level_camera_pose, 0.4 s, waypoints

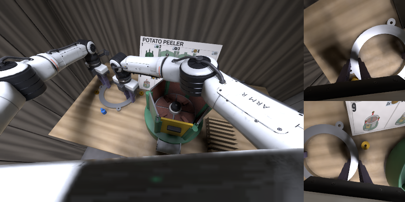R -130 511 359, 0 100 0, 85 0 -53, 28. L -307 511 476, 0 100 0, 85 0 -53, 28. Base. Head -3 56. Camera 523, 0 83 56, 100 0 0
R468628340500600500585500447028 L423628369500600500585500447028 B500500500 E500500

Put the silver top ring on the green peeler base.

R468626340500600500584500446000 L423626369500600500584500446000
